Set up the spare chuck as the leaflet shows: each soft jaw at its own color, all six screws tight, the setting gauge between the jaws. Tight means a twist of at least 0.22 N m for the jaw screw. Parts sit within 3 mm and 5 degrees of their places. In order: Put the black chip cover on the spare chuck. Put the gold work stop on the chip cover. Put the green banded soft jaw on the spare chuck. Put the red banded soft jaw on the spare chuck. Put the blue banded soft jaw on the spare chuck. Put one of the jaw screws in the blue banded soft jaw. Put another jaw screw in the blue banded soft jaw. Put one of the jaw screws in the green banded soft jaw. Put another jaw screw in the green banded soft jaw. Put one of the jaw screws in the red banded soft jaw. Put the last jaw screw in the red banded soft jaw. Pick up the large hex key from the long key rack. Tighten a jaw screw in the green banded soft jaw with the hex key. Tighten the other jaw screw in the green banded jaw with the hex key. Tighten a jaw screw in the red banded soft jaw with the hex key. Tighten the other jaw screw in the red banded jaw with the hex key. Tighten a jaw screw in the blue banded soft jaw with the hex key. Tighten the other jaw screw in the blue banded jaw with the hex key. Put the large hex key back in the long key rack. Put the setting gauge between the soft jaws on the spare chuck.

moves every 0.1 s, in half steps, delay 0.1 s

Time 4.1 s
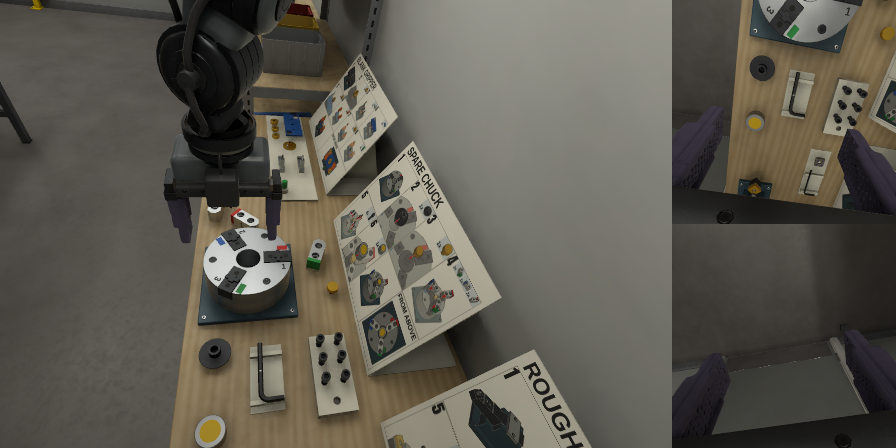C545 R383592289500600500598500519094e310552340 L475587321500600500598500519094e492488386

hold
B501500502
B502500507
B503499514
B505498521
B508498527
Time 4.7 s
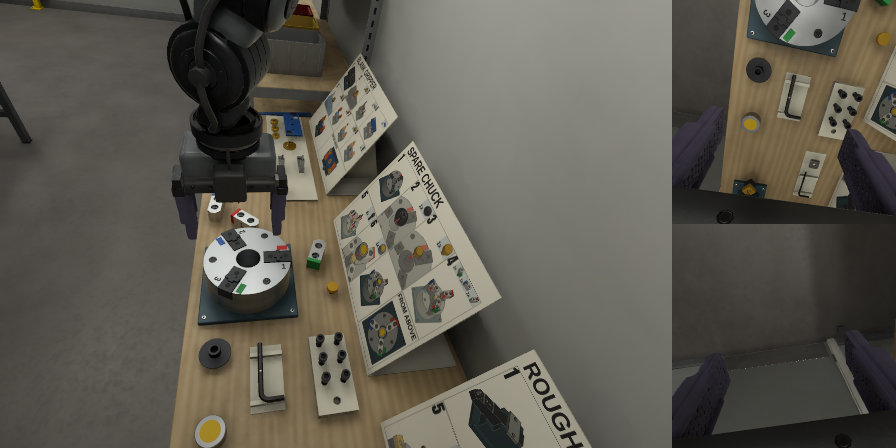C545 R387592289500600500597500523094e312552337 L477587325500600500597500523094e492488390

B510498533
B511498540
B512498546
B514497552
B515497557
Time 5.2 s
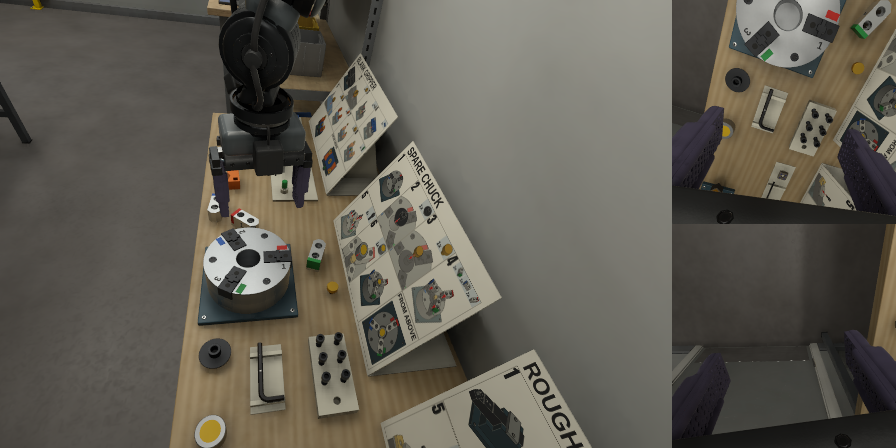C545 R403592290500600500592500540094e319552325 L485587343500600500592500540094e488488407

B516497561
B518497565
B519496570
B520496573
B521496576
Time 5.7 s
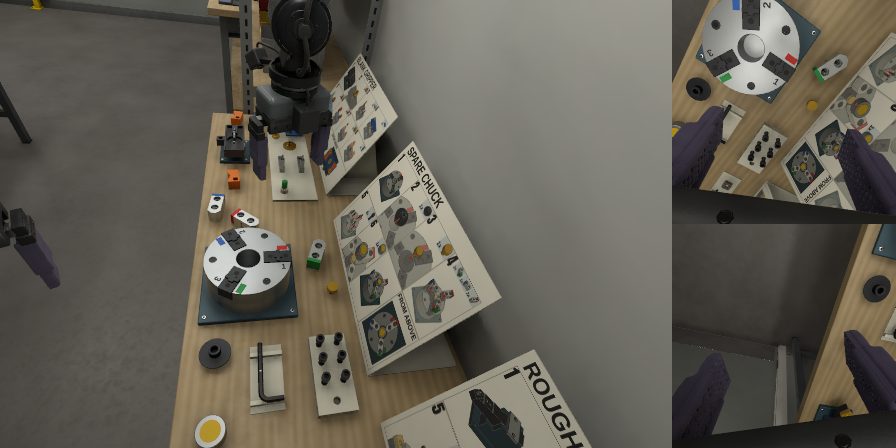C545 R423592297500600500579500561094e335552310 L490587367500600500579500561094e477488433

B521496578
B521497580
B522497581
B523496582
B522496582
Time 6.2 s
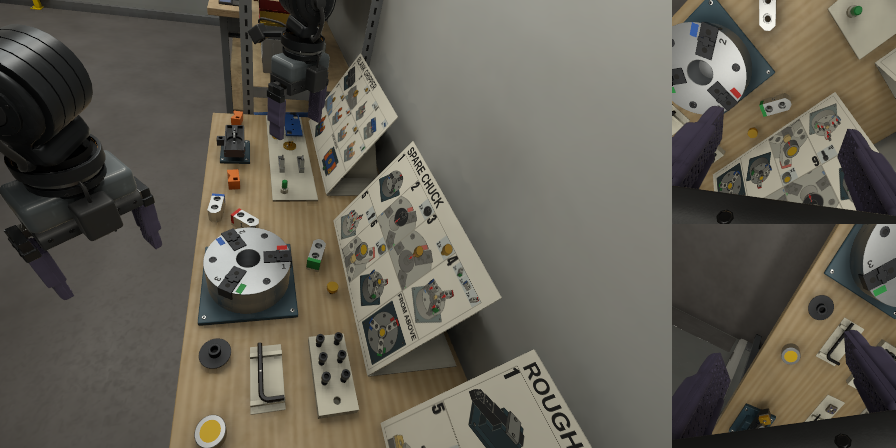C545 R449592314500600500554500584094e359552297 L488587403500600500554500584094e456488458

B522496581
B522496580
B521496578
B520496576
B520497574
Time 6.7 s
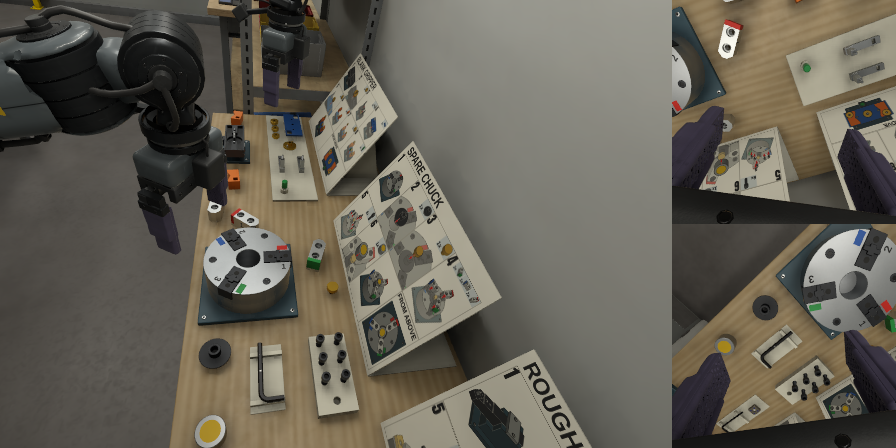C545 R463592334500600500529500596094e384552293 L477587430500600500529500596094e427488475

B519497570
B518497566
B517497561
B516497557
B514497552
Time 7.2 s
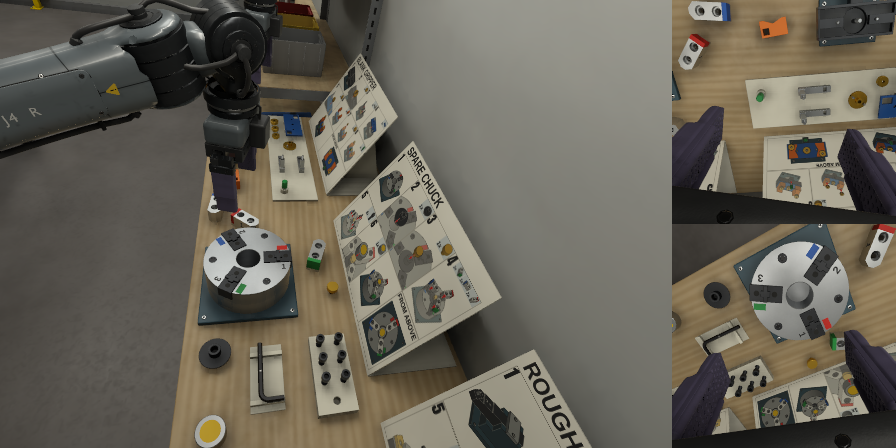C545 R472592354500600500504500600094e406552295 L461587451500600500504500600094e402488483

B512497547
B511497540
B509498534
B507499528
B506499522
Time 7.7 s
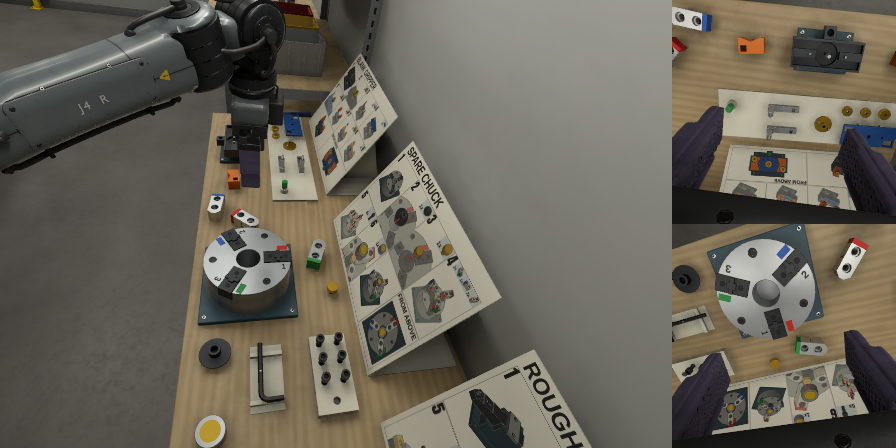C545 R474592368500600500489500599094e418552299 L449587461500600500489500599094e386488484

B504499515
B502499508
hold
hold
hold
